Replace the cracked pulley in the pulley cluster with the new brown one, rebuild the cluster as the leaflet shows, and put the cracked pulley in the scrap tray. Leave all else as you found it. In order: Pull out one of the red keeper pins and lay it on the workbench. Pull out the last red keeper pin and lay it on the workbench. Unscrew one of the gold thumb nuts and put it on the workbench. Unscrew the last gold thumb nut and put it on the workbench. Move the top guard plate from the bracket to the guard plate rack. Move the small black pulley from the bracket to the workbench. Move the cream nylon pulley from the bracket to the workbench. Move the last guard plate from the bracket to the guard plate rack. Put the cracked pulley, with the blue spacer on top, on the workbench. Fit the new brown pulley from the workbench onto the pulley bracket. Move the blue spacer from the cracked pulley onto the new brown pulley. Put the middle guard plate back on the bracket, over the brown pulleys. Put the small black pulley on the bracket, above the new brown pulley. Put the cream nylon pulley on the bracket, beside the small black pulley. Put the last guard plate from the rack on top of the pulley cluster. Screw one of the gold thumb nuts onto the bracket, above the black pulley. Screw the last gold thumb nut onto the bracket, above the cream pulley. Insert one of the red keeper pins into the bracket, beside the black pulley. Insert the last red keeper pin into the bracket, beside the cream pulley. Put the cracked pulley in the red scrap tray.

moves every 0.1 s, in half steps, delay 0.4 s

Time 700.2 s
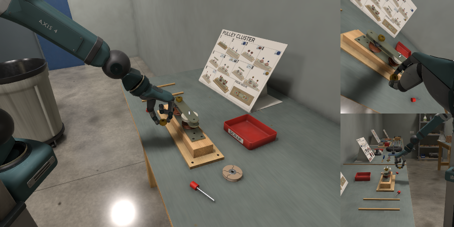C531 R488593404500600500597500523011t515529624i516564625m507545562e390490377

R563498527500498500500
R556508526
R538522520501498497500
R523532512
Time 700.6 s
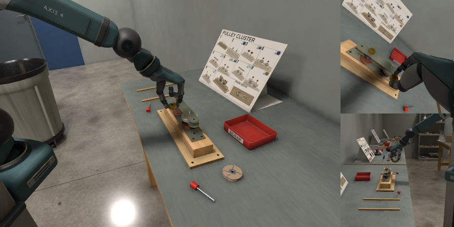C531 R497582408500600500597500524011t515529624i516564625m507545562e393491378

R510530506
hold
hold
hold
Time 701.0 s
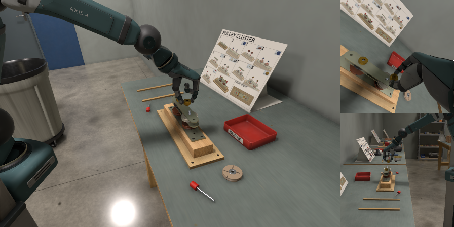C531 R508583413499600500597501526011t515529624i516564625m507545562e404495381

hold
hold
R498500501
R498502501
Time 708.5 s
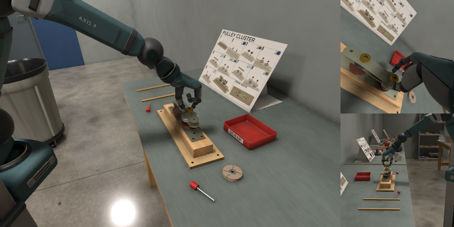C531 R509591414500600500597500526012t503528624i528565625m507545569e407496382

hold
Rt510506499i495495498
Rt511507499i495495498
Rt512507498i494495497
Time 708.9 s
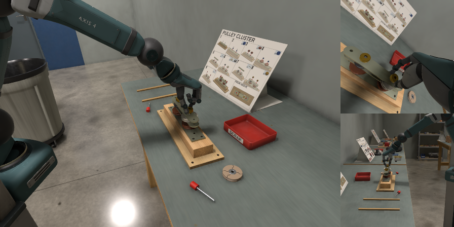C531 R509591414500600500597500526002t501534624i528557625m507545569e407496382

Rt512508497i494494497
Rt512509497i494493497
Rt511510497i495492497
Rt509511497
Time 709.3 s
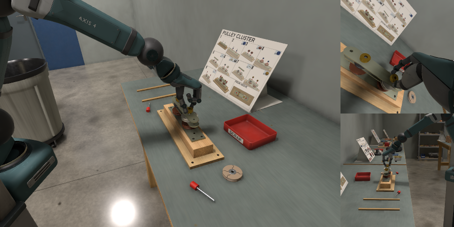C531 R509591414500600500597500526006t504531625i525559625m507545569e407496382

Rt504500500i497501500
Rt503497499i499504500
Rt502496500i499505500
Rt498497500i503503500
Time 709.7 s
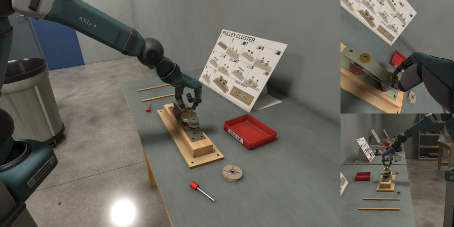C531 R509591414500600500597499526010t513529624i517563625m507545569e407497382

Rt490500500i508500500
Rt485504500i514496500
Rt485507500i514493500
Rt492508500i508492500
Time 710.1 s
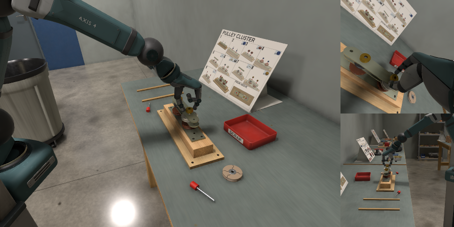C531 R509591414500600500597500526015t517526624i515568625m507545569e407497382

Rt501510499i500491498
Rt507511499i494489497
Rt509511498i494490497
Rt509507500i495494499
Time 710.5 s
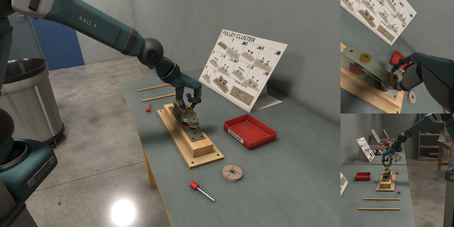C531 R509591414500600500597500526010t501529624i530564626m507545569e407497382

Rt510507499i496495498
Rt510506499i495495498
Rt511507498i494495497
Rt512508497i494495497
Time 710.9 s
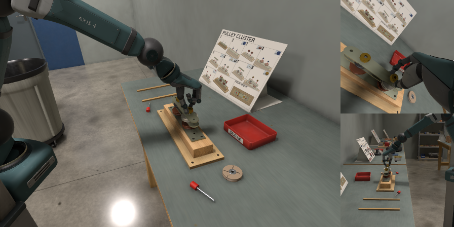C531 R509591414500600500597500526002t501534624i528557625m507545569e407496382

Rt512509497i494494497
Rt511510496i495492497
Rt509511497i496491498
Rt507511497
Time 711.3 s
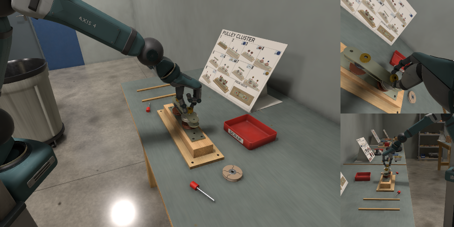C531 R509591414500600500597500526007t506531625i523560625m507545569e407496382

Rt503498500i498503500
Rt502496500i499505500
Rt500496499i500505499
Rt493498500i506502500
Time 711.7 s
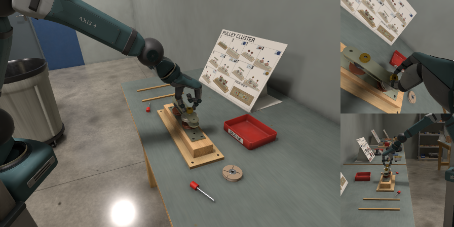C531 R509591414500600500597499526010t514529624i516564626m507545569e407497382

Rt486502500i512498500
Rt484507500i515493500
Rt489508500i510492500
Rt498509500i503491499
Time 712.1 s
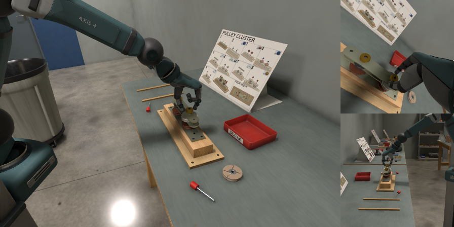C531 R509591414500600500597500526016t516525624i515568625m507545569e407496382

Rt505510499i496490498
Rt509511499i494489497
Rt510508499i495494498
hold
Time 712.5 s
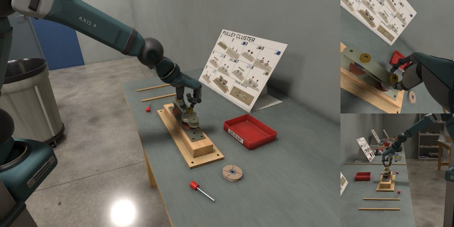C531 R509591414500600500597500526007t499531624i531562626m507545569e407497382

Rt510507499i495495498
Rt510507498i494495497
Rt511507497i494495497
Rt512508497i494494497
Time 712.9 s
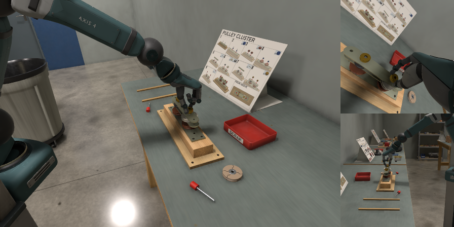C531 R509591414500600500597500526002t502534624i527557625m507545569e407496382

Rt511510497i494493497
Rt510511497
Rt508511497
Rt504500499i498501500
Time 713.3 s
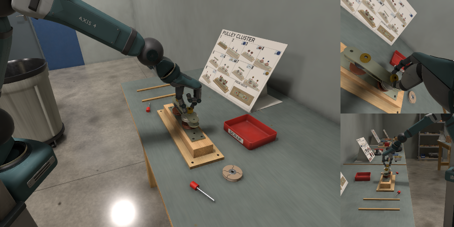C531 R509591414500600500597500526008t507530624i522561625m507545569e407496382

Rt503496499i499504500
Rt502496500i499505500
Rt496497500i503503500
Rt489501500i510500500
